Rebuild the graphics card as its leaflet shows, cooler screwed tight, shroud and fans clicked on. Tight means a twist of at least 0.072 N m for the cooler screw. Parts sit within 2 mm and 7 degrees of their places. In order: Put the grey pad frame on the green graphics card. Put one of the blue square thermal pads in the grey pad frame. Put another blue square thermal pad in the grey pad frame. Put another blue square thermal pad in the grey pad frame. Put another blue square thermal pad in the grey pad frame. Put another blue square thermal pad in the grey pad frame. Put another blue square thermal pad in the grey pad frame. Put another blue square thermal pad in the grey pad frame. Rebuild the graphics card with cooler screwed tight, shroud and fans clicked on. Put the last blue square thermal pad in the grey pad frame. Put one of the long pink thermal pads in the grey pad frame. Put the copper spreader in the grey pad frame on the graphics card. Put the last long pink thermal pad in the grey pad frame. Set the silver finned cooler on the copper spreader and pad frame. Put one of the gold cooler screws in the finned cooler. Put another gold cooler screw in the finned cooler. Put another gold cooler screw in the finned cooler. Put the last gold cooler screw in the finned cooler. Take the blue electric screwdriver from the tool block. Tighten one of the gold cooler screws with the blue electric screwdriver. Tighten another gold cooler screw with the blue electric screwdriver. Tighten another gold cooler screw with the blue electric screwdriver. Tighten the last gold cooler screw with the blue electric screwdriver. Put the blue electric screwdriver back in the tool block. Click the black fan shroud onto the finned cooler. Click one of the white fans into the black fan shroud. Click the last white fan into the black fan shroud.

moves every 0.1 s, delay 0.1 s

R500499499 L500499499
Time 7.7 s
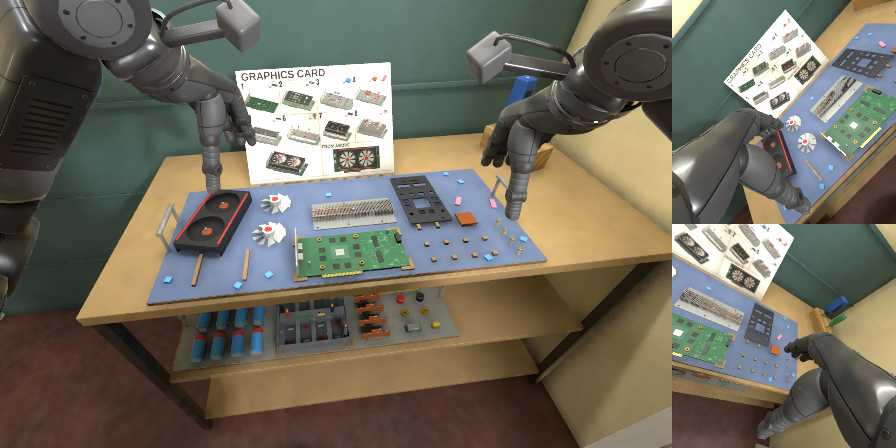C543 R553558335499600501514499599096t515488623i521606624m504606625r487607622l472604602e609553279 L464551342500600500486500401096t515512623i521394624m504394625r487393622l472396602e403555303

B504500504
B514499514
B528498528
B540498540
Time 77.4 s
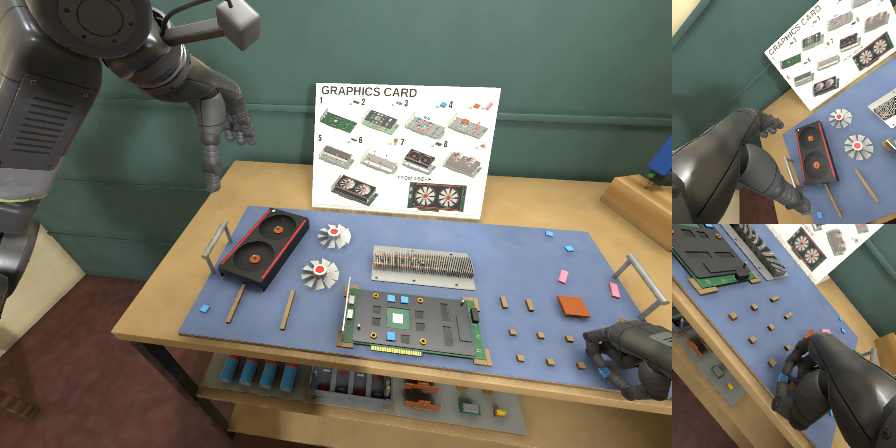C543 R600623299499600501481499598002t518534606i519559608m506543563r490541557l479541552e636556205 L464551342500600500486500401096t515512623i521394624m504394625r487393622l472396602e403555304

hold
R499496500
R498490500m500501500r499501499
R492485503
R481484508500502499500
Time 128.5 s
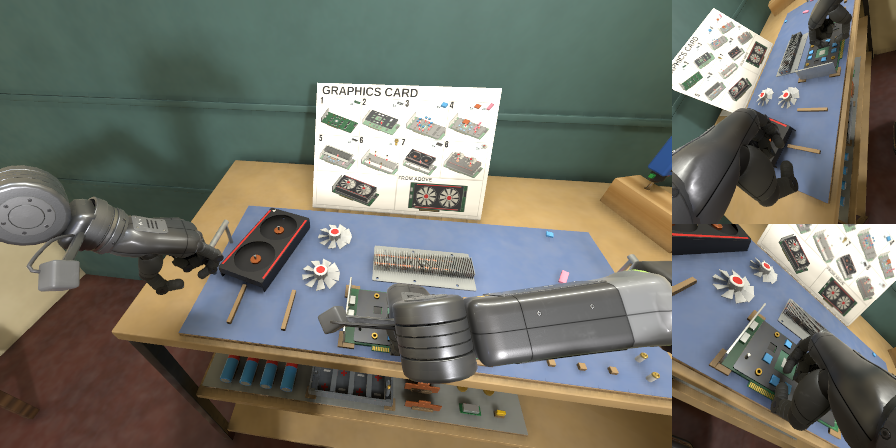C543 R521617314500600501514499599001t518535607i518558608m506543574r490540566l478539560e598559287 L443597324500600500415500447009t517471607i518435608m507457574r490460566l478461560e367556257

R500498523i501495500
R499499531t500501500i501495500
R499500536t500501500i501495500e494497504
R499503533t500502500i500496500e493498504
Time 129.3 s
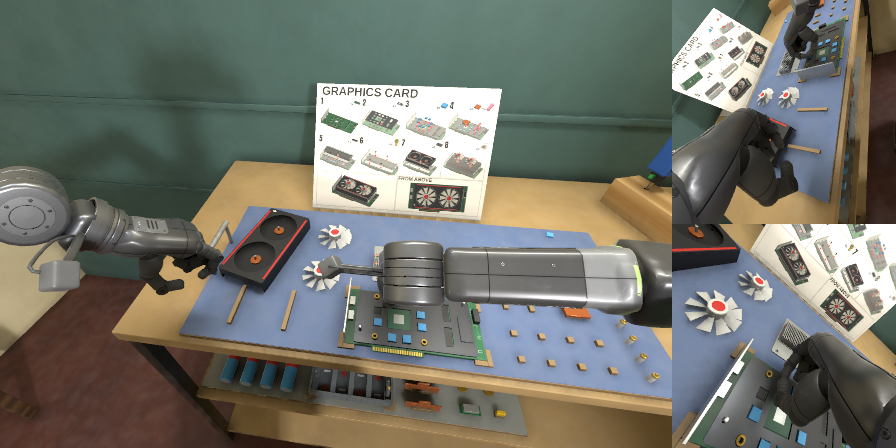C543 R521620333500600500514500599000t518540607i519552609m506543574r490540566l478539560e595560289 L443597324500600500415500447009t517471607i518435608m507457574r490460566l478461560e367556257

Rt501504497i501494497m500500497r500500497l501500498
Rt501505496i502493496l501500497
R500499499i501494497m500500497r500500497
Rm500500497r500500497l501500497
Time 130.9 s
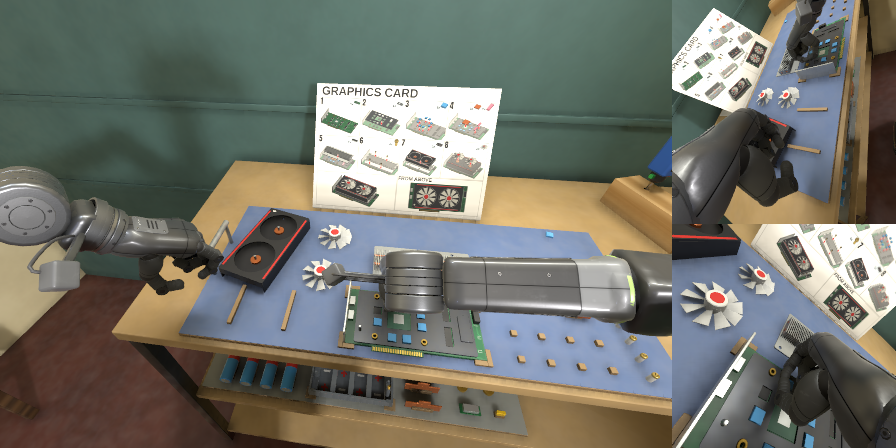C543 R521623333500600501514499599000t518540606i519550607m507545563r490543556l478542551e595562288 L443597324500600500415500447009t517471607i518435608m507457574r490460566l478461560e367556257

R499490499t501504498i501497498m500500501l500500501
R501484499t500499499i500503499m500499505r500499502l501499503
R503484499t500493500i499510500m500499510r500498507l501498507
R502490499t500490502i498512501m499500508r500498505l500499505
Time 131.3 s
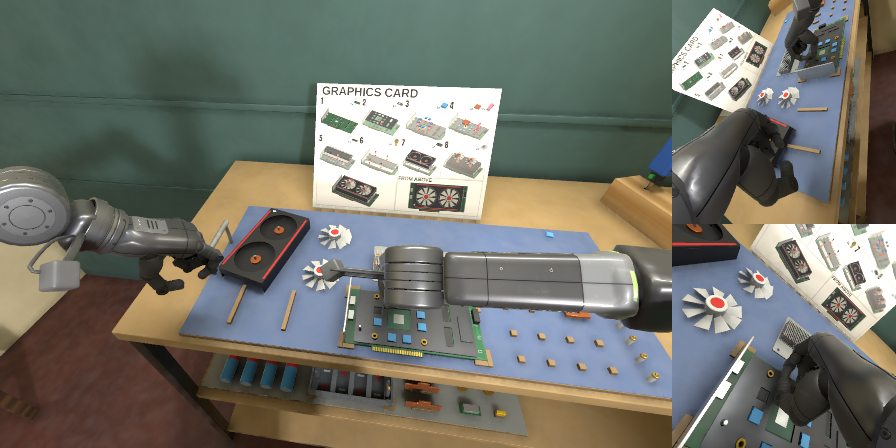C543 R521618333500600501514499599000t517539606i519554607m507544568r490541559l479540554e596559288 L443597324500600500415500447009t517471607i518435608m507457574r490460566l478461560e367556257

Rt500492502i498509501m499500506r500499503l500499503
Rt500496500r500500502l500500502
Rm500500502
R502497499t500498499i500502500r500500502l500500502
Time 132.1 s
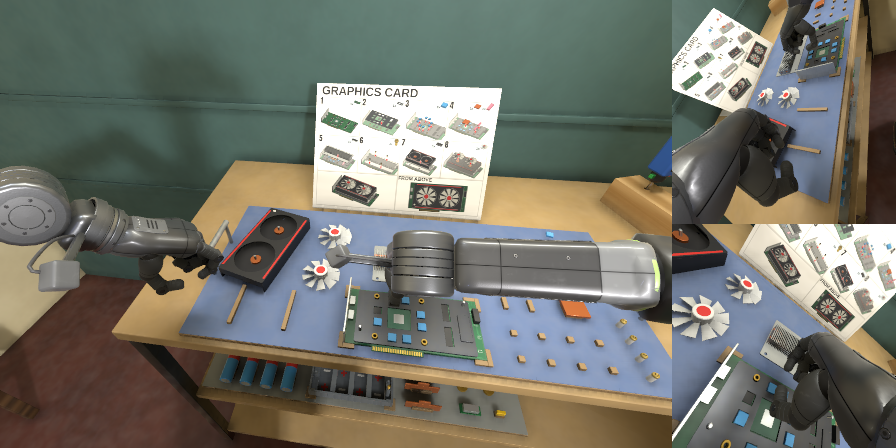C543 R528614336500600501522499597012t517528607i518566608m506544574r490541566l478540559e598556287 L443597324500600500415500447009t517471607i518435608m507457574r490460566l478461560e367557257

R549498520500515500500e520498487
R555499522500517500500e521499486
R558499523500519500500e519499486
R557499523500519500500e516499487
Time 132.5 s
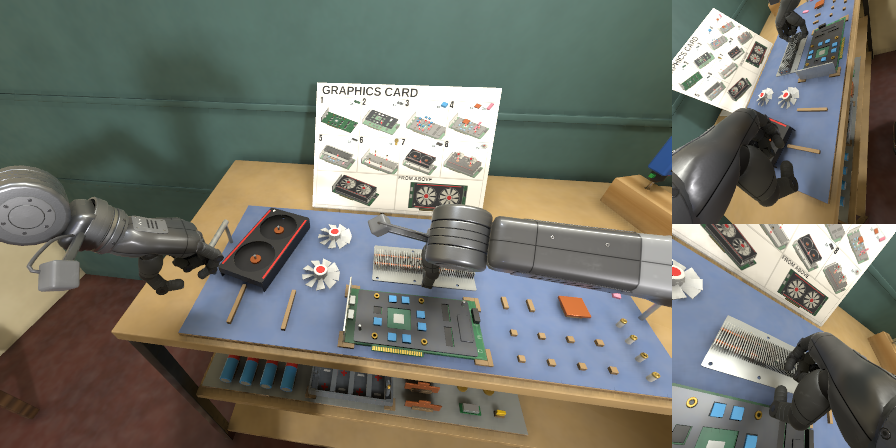C543 R546614344500600501541499591012t517528607i518566608m506544574r490541566l478540559e606556281 L443596324500600500415500447009t517471607i518435608m507457574r490460566l478461560e367556257

R558499523500519500500e513499489
R558500524500518500500e511500491
R558499524501518500500e508500493
R558499524501518500500e504500497
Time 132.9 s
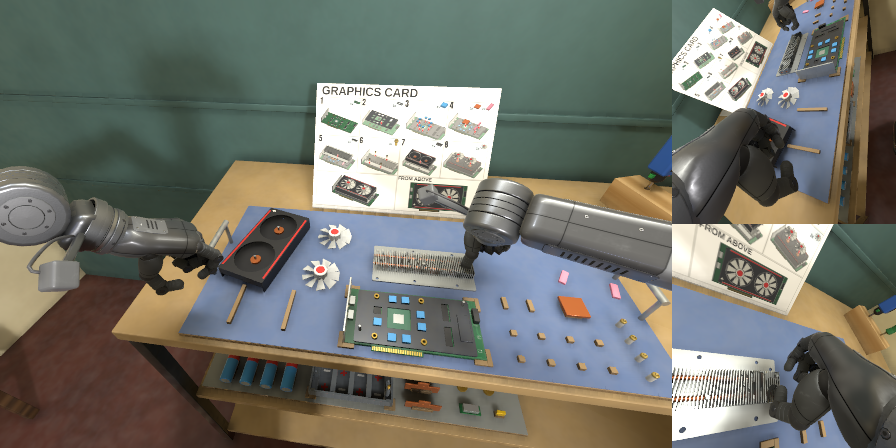C543 R569614354500600501563500578012t517528607i518566608m506544574r490541566l478540559e610555278 L443597324500600500415500447009t517471607i518435608m507457574r490460566l478461560e367556257

R558499523500519499500
R558499523500519499500
R557498523501518500500
R557499523501518500500
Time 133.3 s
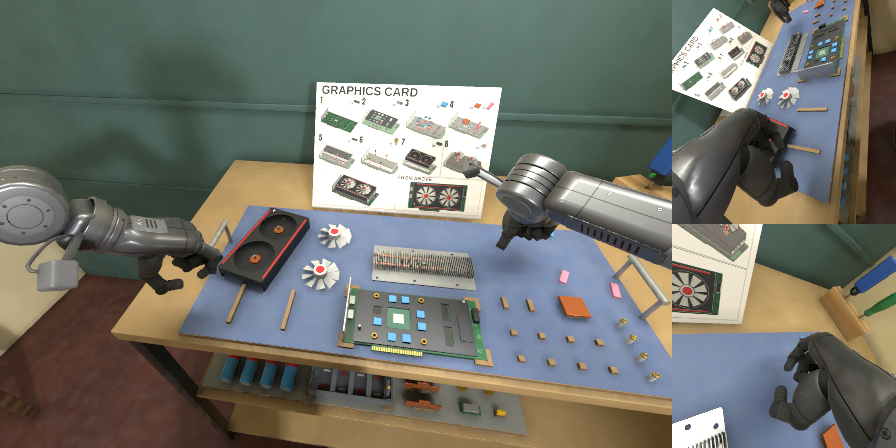C543 R596614365500600501583500556012t517528607i518566608m506544574r490541566l478540559e610556278 L443596324500600500415500447009t517471607i518435608m507457574r490460566l478461560e367556257

R557499523501518500500e485500513
R555500523500518499500
R548504520501517499500
R537512515501514499500
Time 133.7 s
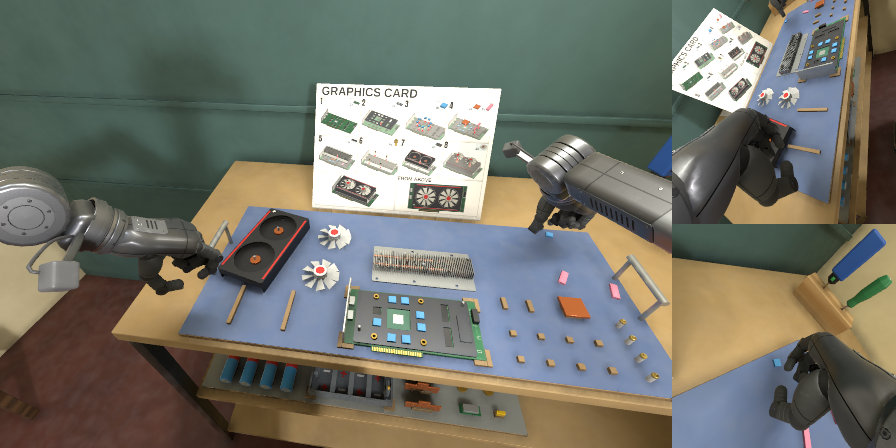C543 R614615373500600500593500538012t517528607i518566608m506544574r490541566l478540559e602557284 L443597324500600500415500447009t517471607i518435608m507457574r490460566l478461560e367556257

R523517509501509499500
R510516504
R502510501
hold
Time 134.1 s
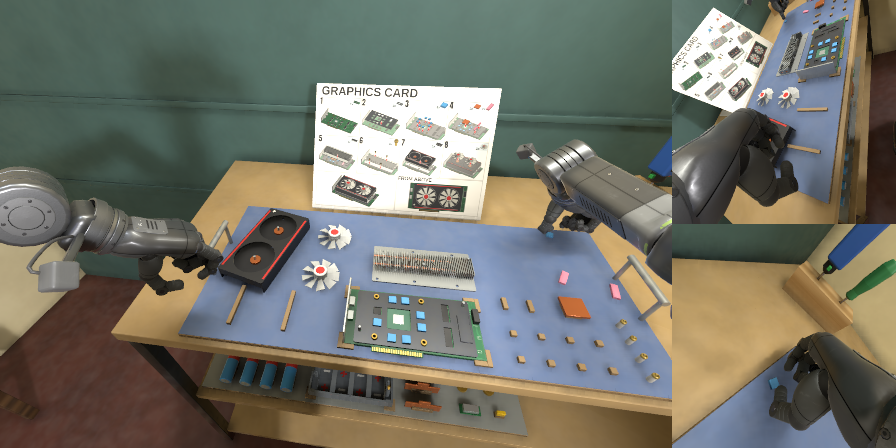C543 R621621376500600501595499530012t517528607i518566608m506544574r490541566l478540559e596561288 L443597324500600500415500447009t517471607i518435608m507457574r490460566l478461560e367556256

hold
R500499499
hold
R500499499500498500500
R500498499500494500500
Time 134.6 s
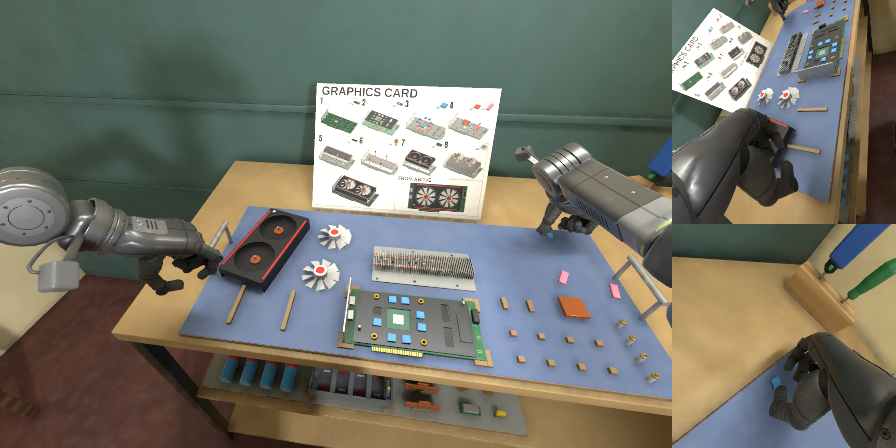C543 R620621376501600501595499532012t517528607i518566608m506544574r490541566l478540559e596562287 L443597324500600500415500447009t517471607i518435608m507457574r490460566l478461560e367556256

R500497499500488500500
R501497499500482500500
R501497499500476500500
R501498500500472500500
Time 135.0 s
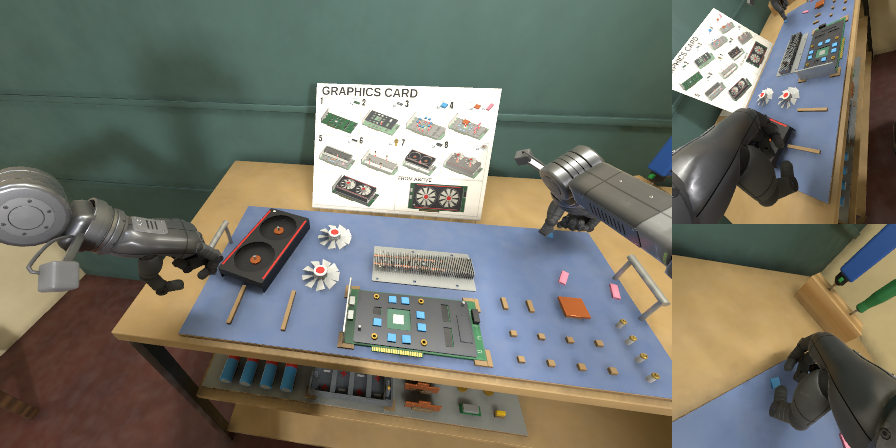C543 R620621376501600501586499552012t517528607i518566608m506544574r490541566l478540559e603561283 L443597324500600500415500447009t517471607i518435608m507457574r490460566l478461560e367556256

R501498500500470501500e522497483
R500498500500469501500
R500498500501470501500
R500498500501473500500
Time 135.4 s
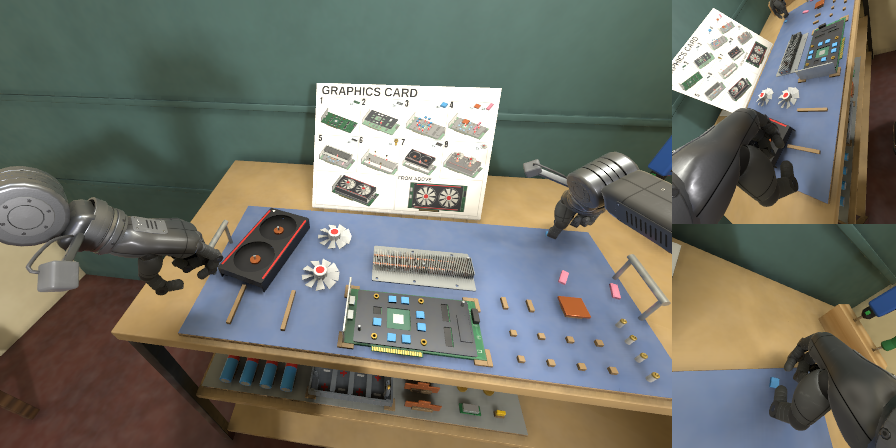C543 R619620376500600501557499582012t517528607i518566608m506544574r490541566l478540559e611561277 L443597324500600500415500447009t517471607i518435608m507457574r490460566l478461560e367556257

R501500500501480500500
R500503500500488500500
R500505499500494500500
hold
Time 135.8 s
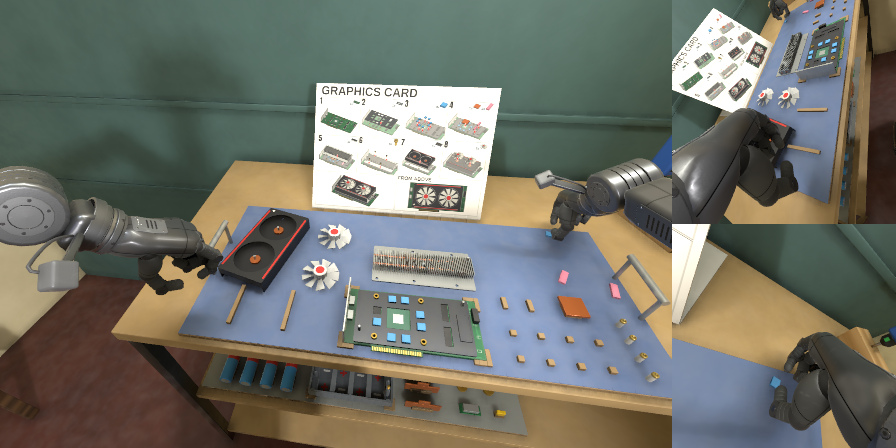C543 R620622376500600501539499592012t517528607i518566608m506544574r490541566l478540559e613562275 L443597324500600500415500447009t517471607i518435608m507457574r490460566l478461560e367556257

hold
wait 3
R499499499
hold
hold
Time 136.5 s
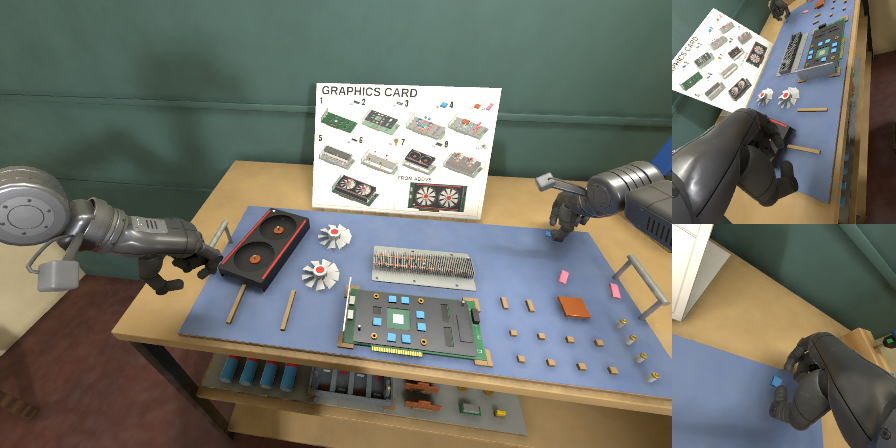C543 R619622376500600501539499592012t517528607i518566608m506544574r490541566l478540559e613562274 L443597324500600500415500447009t517471607i518435608m507457574r490460566l478461560e367556257

hold
R500504499500501501500
R500509498500502501500
R499510498500502500500
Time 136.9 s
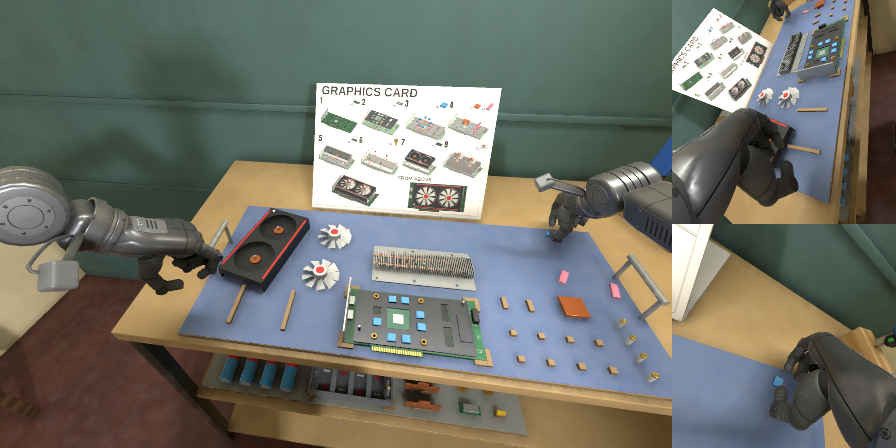C543 R619624376499600501541499591012t517528607i518566608m506544574r490541566l478540559e613563275 L443597324500600500415500447009t517471607i518435608m507457574r490460566l478461560e367556257

R499507499
R500504500
hold
R500501499
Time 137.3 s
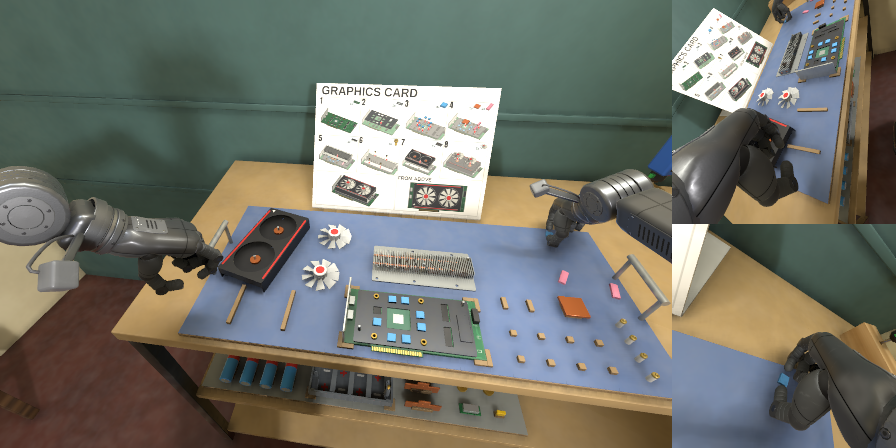C543 R619626376500600501542499591011t517528607i518565607m506544574r490541566l478540559e612564275 L443597324500600500415500447009t517471607i518435608m507457574r490460566l478461560e367556257

hold
Rt500505500i500495501
hold
Ri500495500
R500501498t500502500i501495500
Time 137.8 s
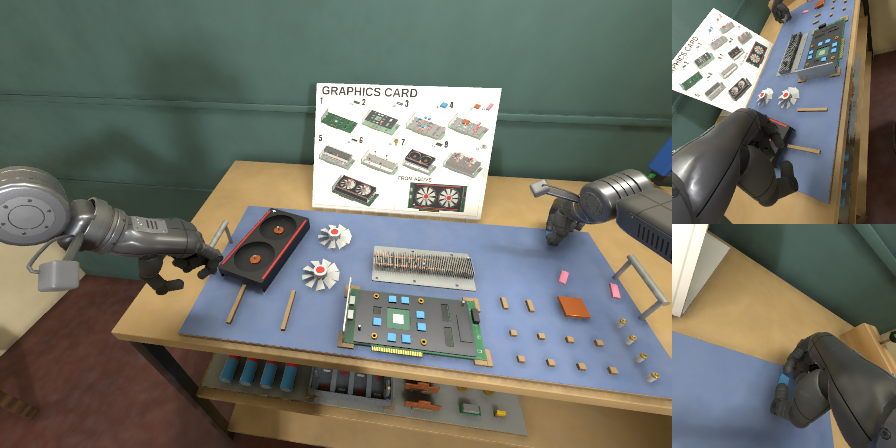C543 R619626377500600501542499591006t517532607i518562608m506544574r490541566l478540559e612564275 L443597324500600500415500447009t517471607i518435608m507457574r490460566l478461560e367556257

Ri501495500
Rt500502500i501495500
R500500498t500503500i500499500
Rt500500499i500498499
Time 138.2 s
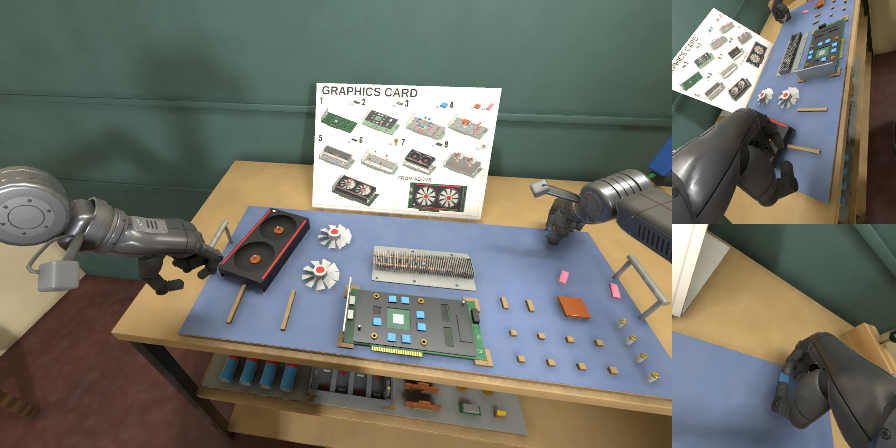C543 R619626376500600501542499591003t517534607i518560608m506544574r490541566l478540559e612564275 L443597324500600500415500447009t517471607i518435608m507457574r490460566l478461560e367556257

R500499498t500502498i500496498m500500498r500500498l501500499
R500498499t501503497i501494497m500500497r500500497l501500497
R500495499m500500497
R500491499t501505498i501494498m500500497r500500497
R500490499t500505498m500500497r500500497l500500498
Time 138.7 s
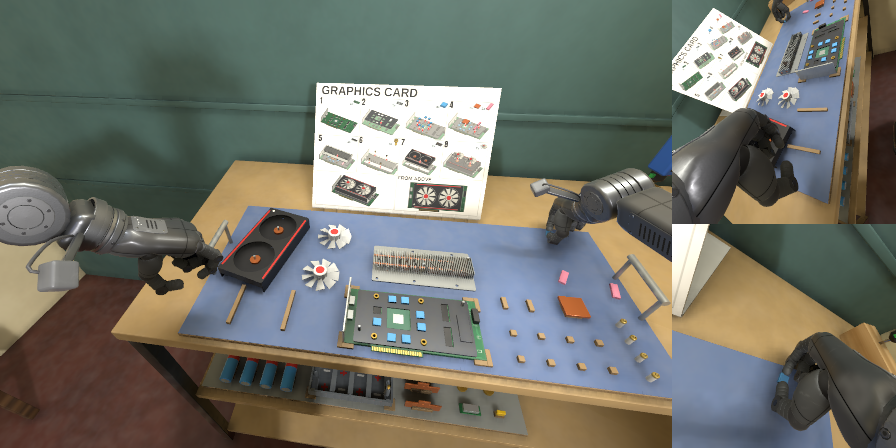C543 R619624376500600501541499591003t518533606i519558608m506544571r490540563l479540556e612564275 L443597324500600500415500447009t517471607i518435608m507457574r490460566l478461560e367556257

Rm500500497l500500498
Rm500500497r500500497l500501498
hold
Rm500500497r500501497l500501498
R500498499
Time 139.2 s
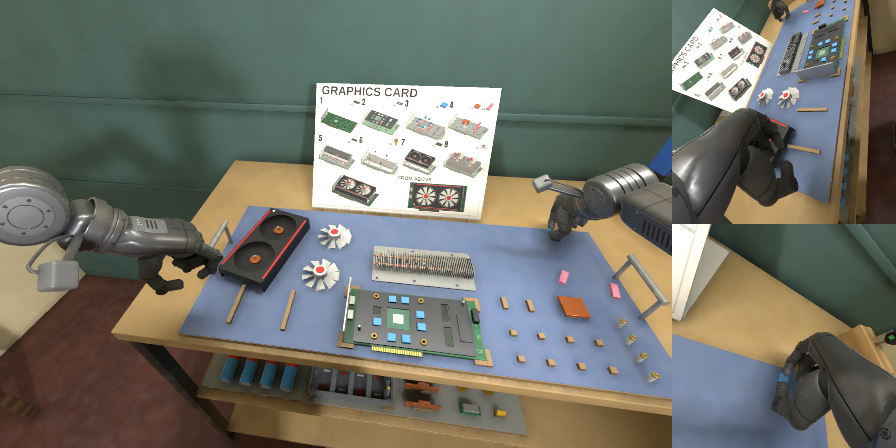C543 R619623376500600501541499591003t518533606i518558608m506544566r490541558l479541553e613563275 L443597324500600500415500447009t517471607i518435608m507457574r490460566l478461560e367556257

R499492499500501500500m500500497r500501498l500501498
R497486497500502500500
R488482493500506500500e505487496
R476483487500510500500m500501499r499501499l500500499
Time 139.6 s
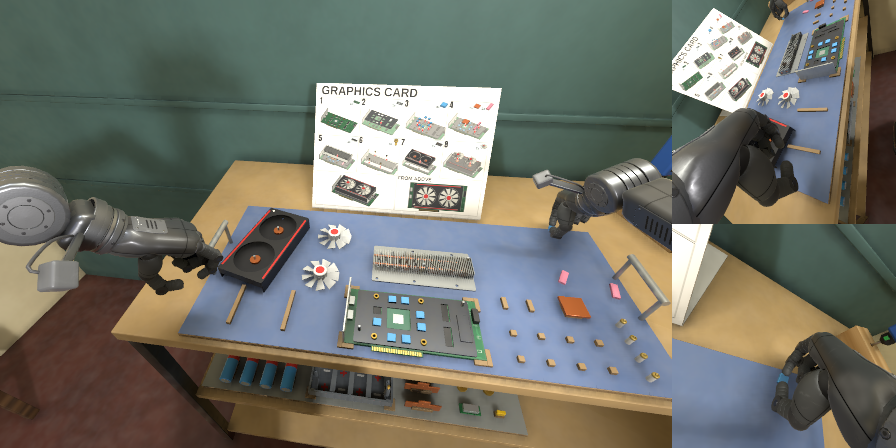C543 R616618375500600501546499589003t518533606i518558608m506544563r490541557l478542552e614561274 L443597324500600500415500447009t517471607i518435608m507457574r490460566l478461560e367556257

R461488481500515500500
R449495476500518500500
R444499473500520500500
R443499472500520500500e490498511
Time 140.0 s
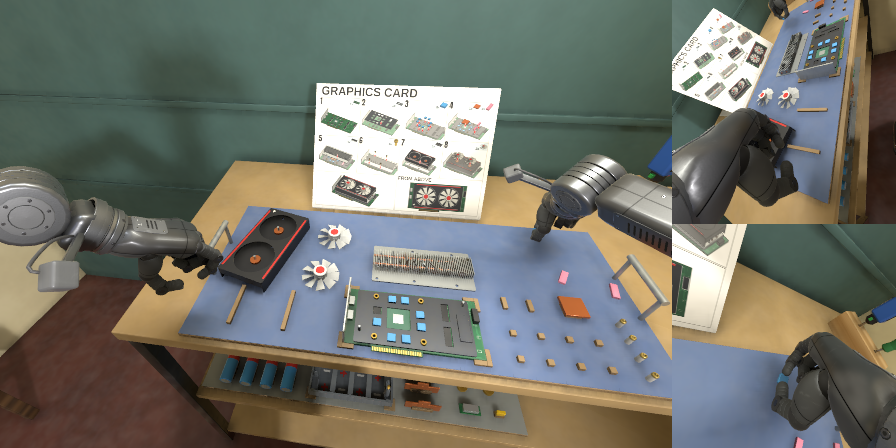C543 R600616367500600502564498577003t518533606i518558608m506545563r490542556l478542551e615558273 L443597324500600500415500447009t517471607i518435608m507457574r490460566l478461560e367556257

R443500472499520500500e484498516
R441499472499520501500e479500520
R442499472499520501500e474503522
R443499472499520500500e470505523
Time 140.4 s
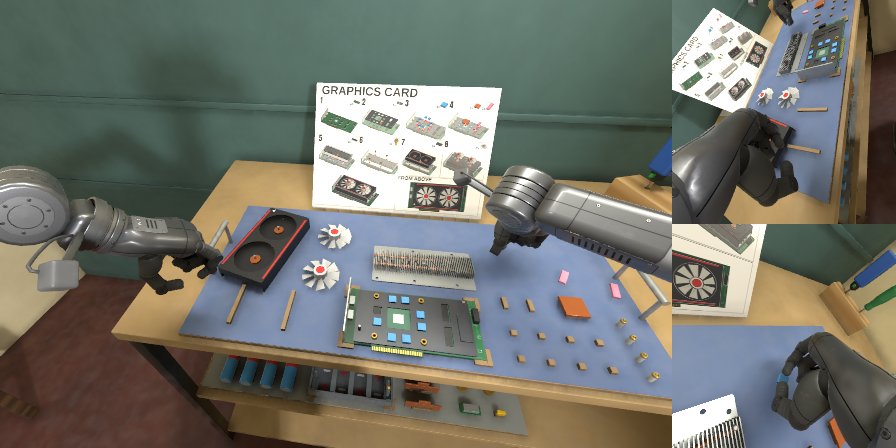C543 R575616355500600502584499554003t518533606i518558608m506545563r490542556l478542551e608558280 L443597324500600500415500447009t517471607i518435608m507457574r490460566l478461560e367557257

R442499471499520500500e465507525
R442500471499520500500e462503525
R442500471499520501500e458492525
R443499472499520501500e455483524
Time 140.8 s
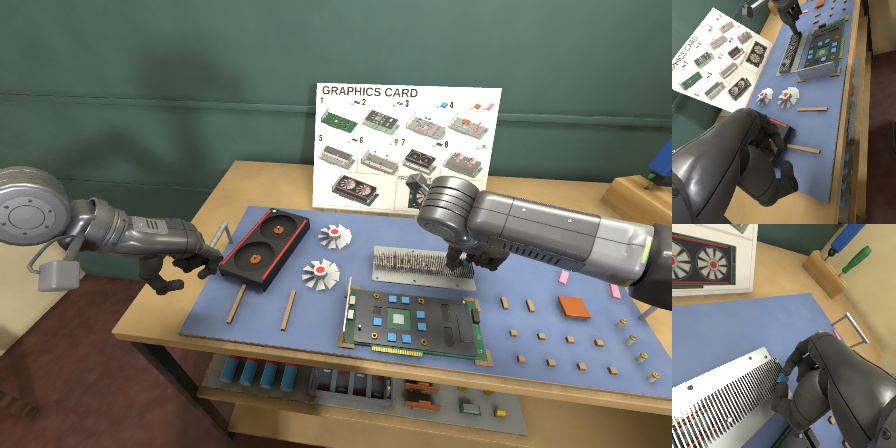C543 R555616345501600502595499533003t518533606i518558608m506545563r490542556l478542551e594559289 L443597324500600500415500447009t517471607i518435608m507457574r490460566l478461560e367556257

R443499471499520500500e450480523
R443500471498520500500e446480520
R442499472499520500500e444481516
R443499473499520501500e445492512
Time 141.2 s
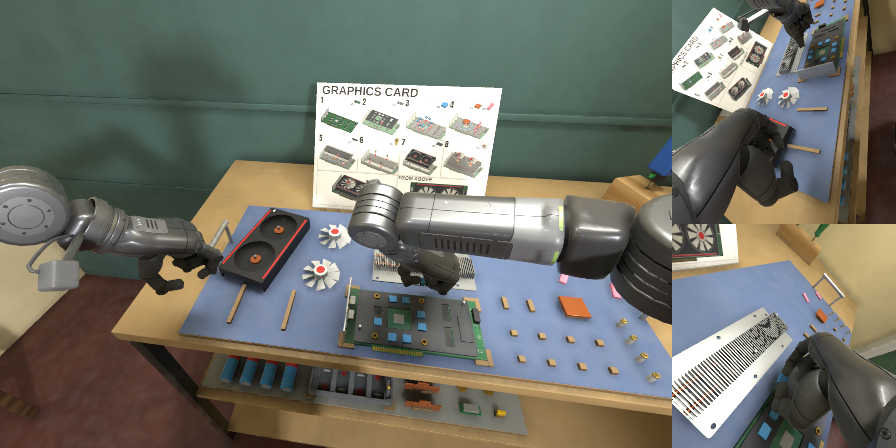C543 R533616334501600502600499506003t518533606i518558608m506545563r490542556l478542551e575551297 L443597324500600500415500447009t517471607i518435608m507457574r490460566l478461560e367556257

R451503476499518501500e453505508
R463507481499514501500
R479511489499509501500
R492512495e489515501
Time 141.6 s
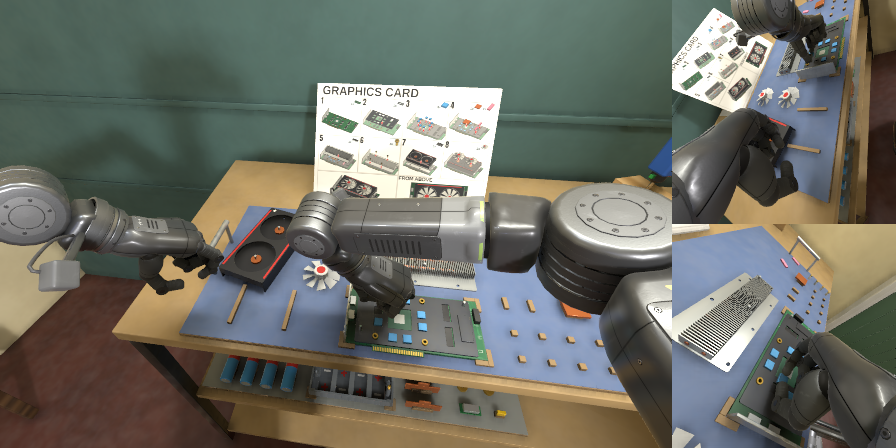C543 R518620327501600500599499485003t518533606i518558608m506545563r490542556l478542551e561553299 L443597324500600500415500447009t517471607i518435608m507457574r490460566l478461560e368556257

R499508498500501500500e497511500
hold
hold
hold
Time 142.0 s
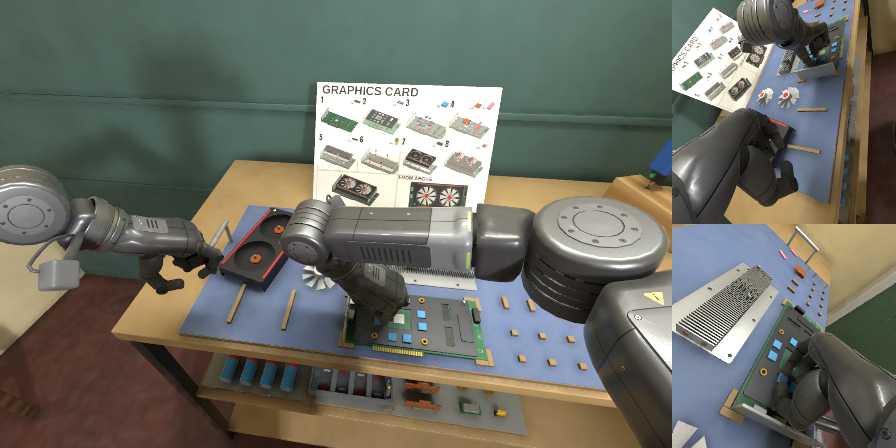C543 R518621327501600500599499485003t518533606i518558608m506545563r490542556l478542551e560556299 L443596324500600500415500447009t517471607i518435608m507457574r490460566l478461560e367556257

R501501499
R502504499500499501500t500505498i501494496r500501499
R502505499
R502503499
hold
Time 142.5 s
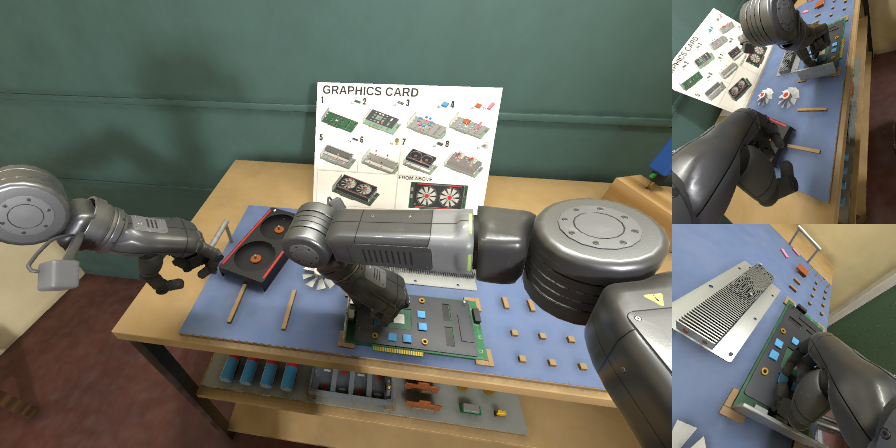C543 R518623327501600500599499486003t518533607i518558608m506545563r490543556l478542551e560557298 L443596324500600500415500447009t517471607i518435608m507457574r490460566l478461560e367556257

hold
hold
hold
hold
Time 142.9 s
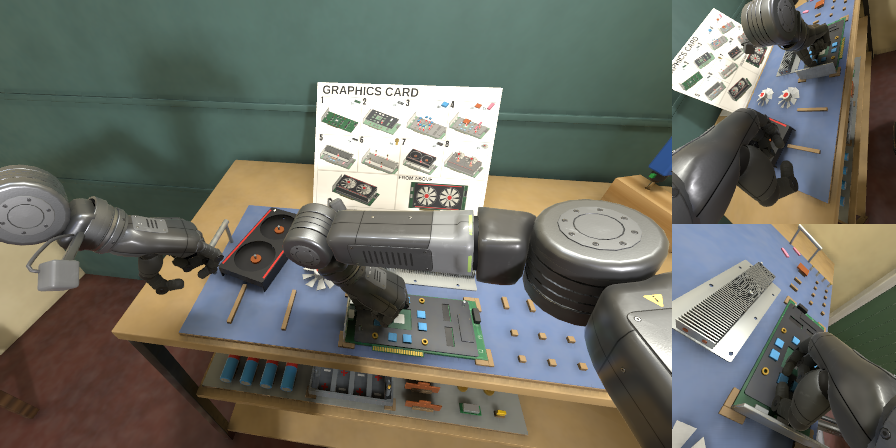C543 R518623327501600500599499486003t518533607i518558608m506545563r490543556l478542551e561557298 L443596324500600500415500447009t517471607i518435608m507457574r490460566l478461560e367556257

R502500499
hold
hold
hold
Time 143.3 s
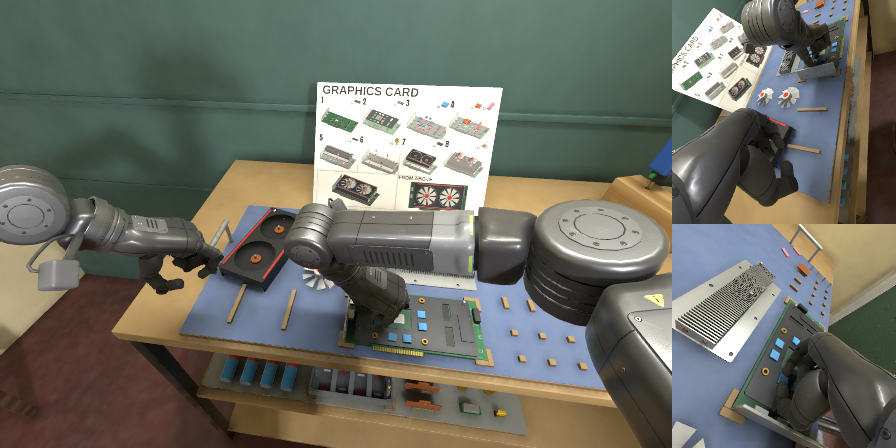C543 R518623327501600500599499486003t517533607i518558608m506545563r490543556l478542551e561557298 L443596324500600500415500447009t517471607i518435608m507457574r490460566l478461560e367556257

R501499500
R501498500
hold
hold
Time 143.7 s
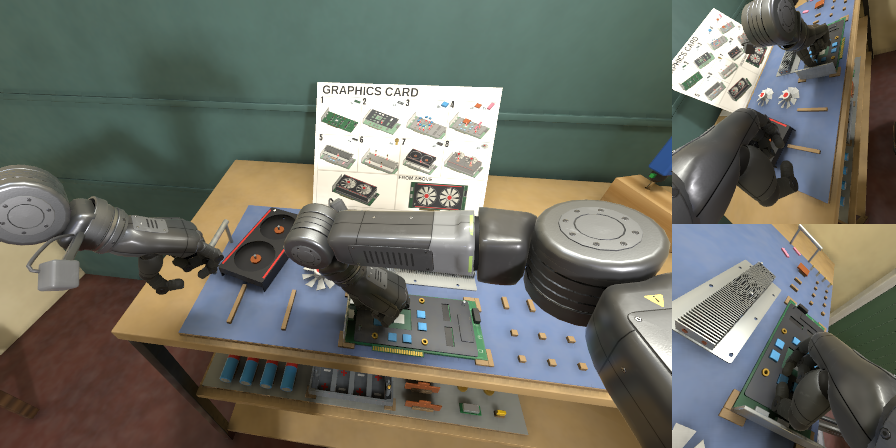C543 R518623327501600500599499486003t517533607i519557607m506545563r490543555l478542551e561557298 L443596324500600500415500447009t517471607i518435608m507457574r490460566l478461560e367556257

R501499499
hold
hold
Rt500503498i500497499
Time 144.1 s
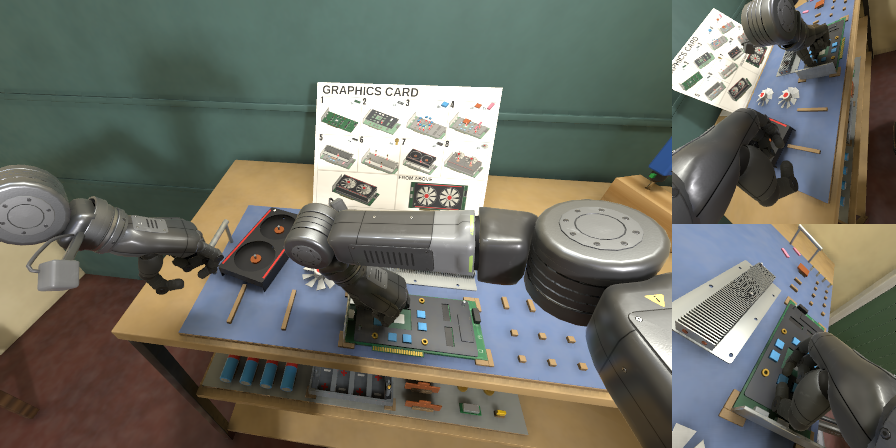C543 R518623327501600500599499486003t517533607i518557607m506545563r490543555l478542551e561557298 L443596324500600500415500447009t517471607i518435608m507457574r490460566l478461560e367556257

Rt500501500i500499500
R501499499t500499500i500501500
R502499499t500498500e499496500
Ri500501500
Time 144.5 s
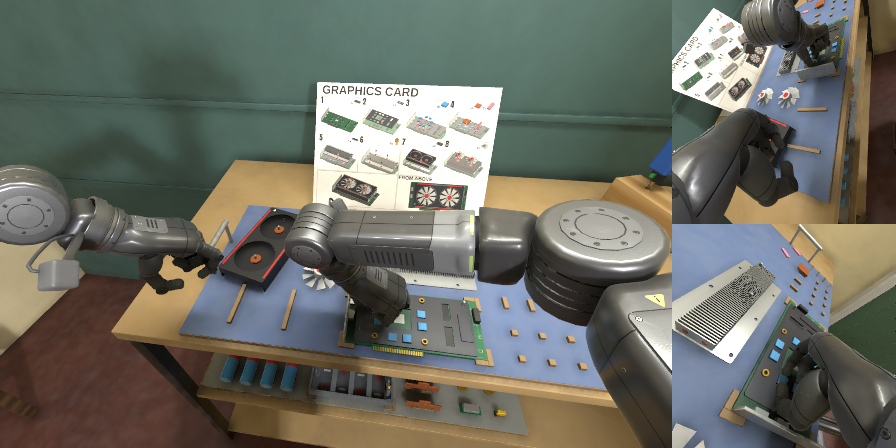C543 R519623327501600500599499486004t517532607i518558607m506545563r490543555l478542551e561557298 L443596324500600500415500447009t517471607i518435608m507457574r490460566l478461560e367556257

R500499499t500499500i500502500m500500502r500499501l500499501
R498499499t500501500m500499505r500498504l500499504
R499498499t500502499m500500506r500499503l500499503e498504500
R501497499t500498499i499505500m500500506r500499506l501499506e499501500
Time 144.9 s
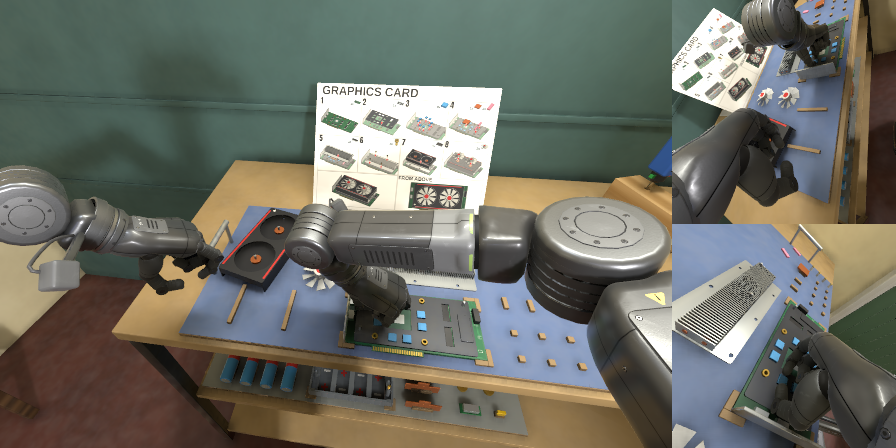C543 R518623327501600500599499486005t517532607i518560607m506544566r490542558l478540553e560557299 L443597324500600500415500447009t517471607i518435608m507457574r490460566l478461560e367556257

R502494499m500500506r500499504e500495500
R502489499m500500502l501499504e497486501
R502484499m500500502r500500502l500500502e498483501
R501485499m500500502r500500502
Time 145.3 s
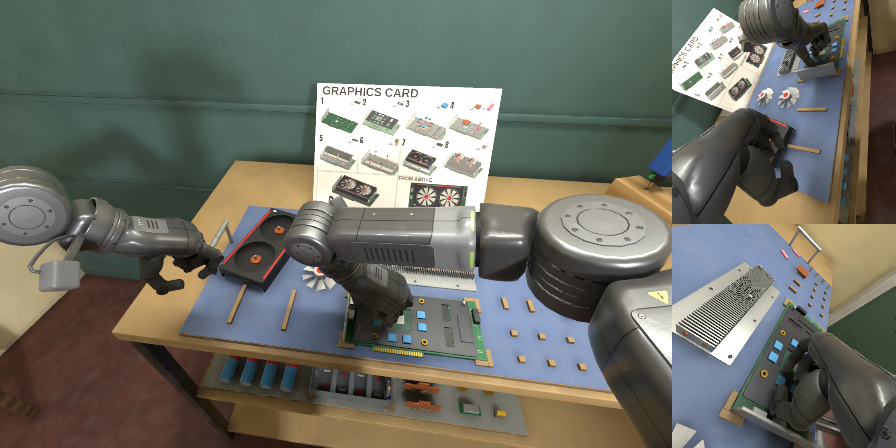C543 R519620327501600500599499486010t517529606i518564607m506544572r490541563l479539558e561552299 L443597324500600500415500447009t517471607i518435608m507457574r490460566l478461560e367556257

R501491499m500500502r500500502l500500501
Rm500500501r500500502
Rm500499501
hold
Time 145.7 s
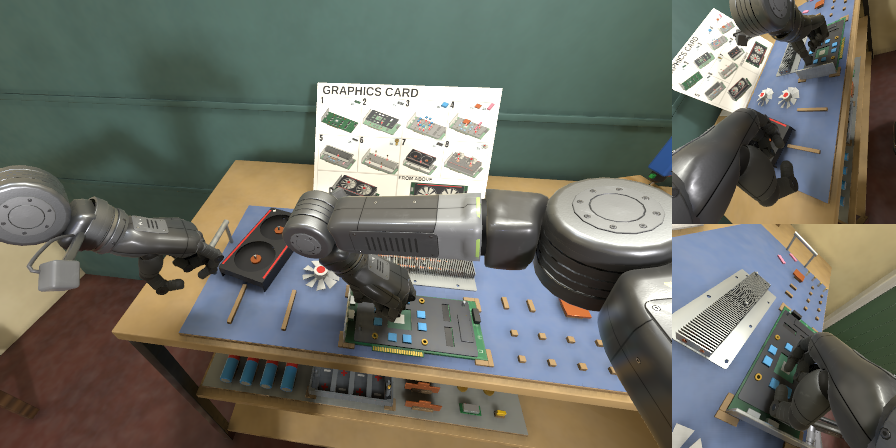C543 R519617327501600500599499486010t517529606i518565607m506544574r490541565l478539559e561551299 L443597324500600500415500447009t517471607i518435608m507457574r490460566l478461560e367556257

R501498499t500497500i500503500
R506493500500498500500t499491501i499509500e503488499
R513487502500495500500t499491501i499510500e507477498
R527488505500491500500t499493501e516468496
R541494507500488500500t500497499e530473493
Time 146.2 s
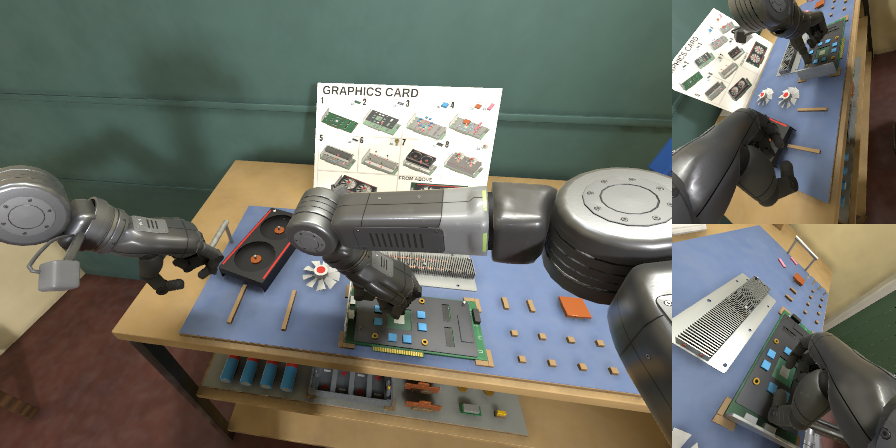C543 R523614328501600500600499492024t516520607i517574607m506543574r490541565l478539559e565544298 L443597324500600500415500447009t517471607i518435608m507457574r490460566l478461560e368556257

R554499510500484500500t500499499e543481490
R560499512500482500500e551488486
R563500511500481500500e553490482
R562499510501481500500e552491478
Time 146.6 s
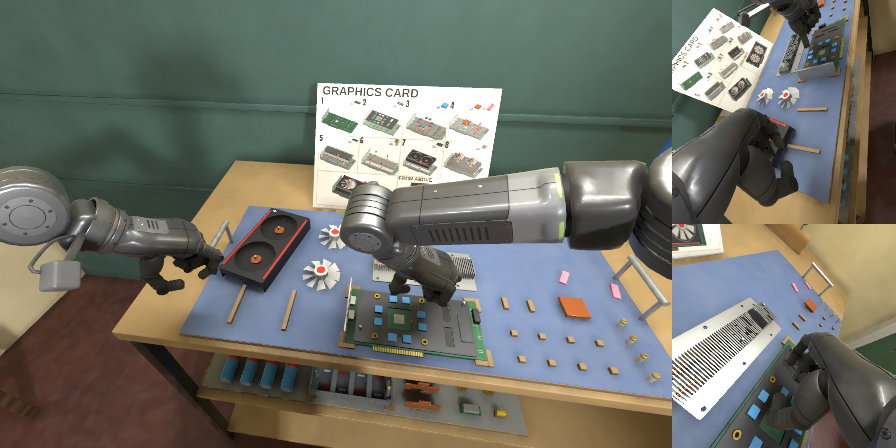C543 R542614332501600500599499512025t516519606i517575607m506543574r490541565l478539559e583537292 L443597324500600500415500447009t517471607i518435608m507457574r490460566l478461560e367556257

R563499510501481500500e553497474
R563498511500481500500
R563498511500481499500
R563499511500480499500
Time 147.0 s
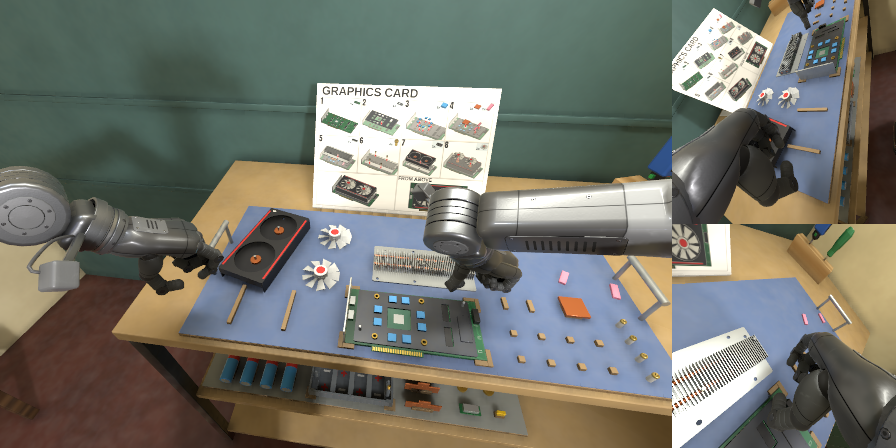C543 R566614337500600500593500538025t516519606i517575607m506543574r490541565l478539559e604536281 L443597324500600500415500447009t517471607i518435608m507457574r490460566l478461560e367556257

R564499511501480500500e542500462
R564498512501481500500e538501461
R563498511501481500500e533503462
R562499511501481500500e532514461
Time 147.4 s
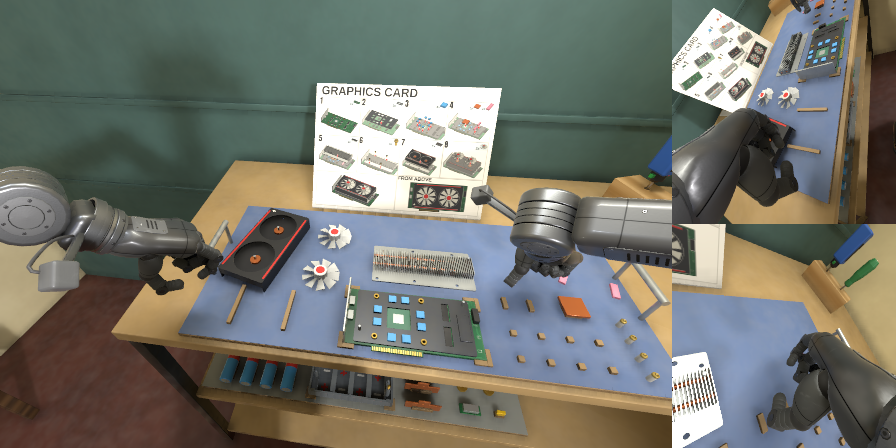C543 R591614342500600501579499561025t516519606i517575607m506543574r490541565l478539559e619537266 L443597324500600500415500447009t517471607i518435608m507457574r490460566l478461560e367556257

R554506509501483500500e524518470
R544513507500486500500
R527518505500491500500
R511517502501496500500
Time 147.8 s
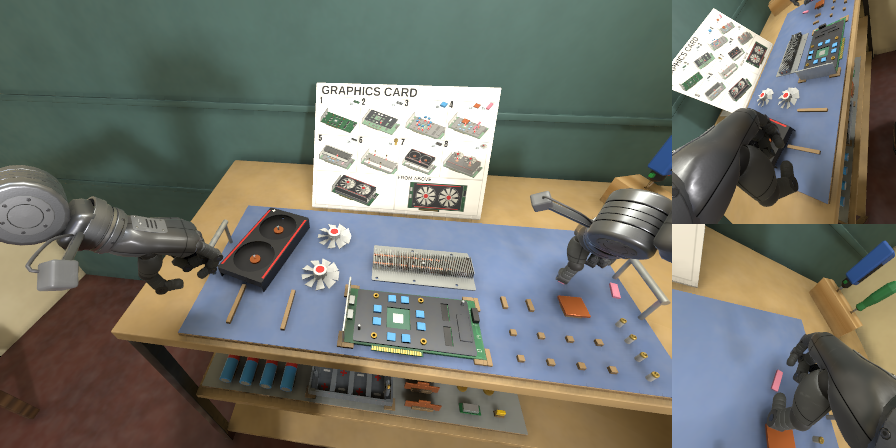C543 R611617346500600500564500577025t516519606i517575607m506543574r490541565l478539559e626543257 L442596324500600500415500447009t517471607i518435608m507457574r490460566l478461560e367556257

R501511500
hold
hold
R500499499
